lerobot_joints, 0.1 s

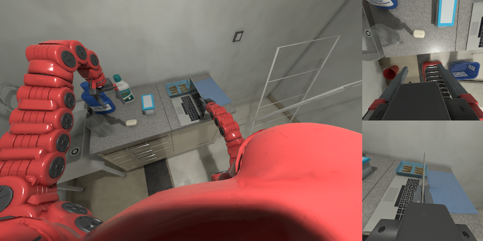R joints 7 3 28 24 54 -12 -2, 681 -365 1060, 91 -4 -42, -1 -100 8, 6. L joints 48 35 -31 5 16 -39 19, 654 169 1234, 0 0 -100, 0 -100 0, 80. Torso joints 852. Camera 149 -23 1707, 52 -18 -83, -33 -95 0
{"right_j1.pos": 7.0, "right_j2.pos": 2.5, "right_j3.pos": 27.6, "right_j4.pos": 24.3, "right_j5.pos": 53.6, "right_j6.pos": -12.1, "right_j7.pos": -2.1, "right_grip.pos": 7, "left_j1.pos": 48.4, "left_j2.pos": 35.2, "left_j3.pos": -30.6, "left_j4.pos": 5.3, "left_j5.pos": 15.6, "left_j6.pos": -39.4, "left_j7.pos": 19.4, "left_grip.pos": 100, "t1.pos": 852.3}

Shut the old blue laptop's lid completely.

{"right_j1.pos": 1.4, "right_j2.pos": 1.3, "right_j3.pos": 25.3, "right_j4.pos": 25.9, "right_j5.pos": 27.5, "right_j6.pos": -13.3, "right_j7.pos": 6.9, "right_grip.pos": 3, "left_j1.pos": 48.1, "left_j2.pos": 35.3, "left_j3.pos": -30.4, "left_j4.pos": 5.3, "left_j5.pos": 15.6, "left_j6.pos": -39.4, "left_j7.pos": 19.3, "left_grip.pos": 100, "t1.pos": 851.8}
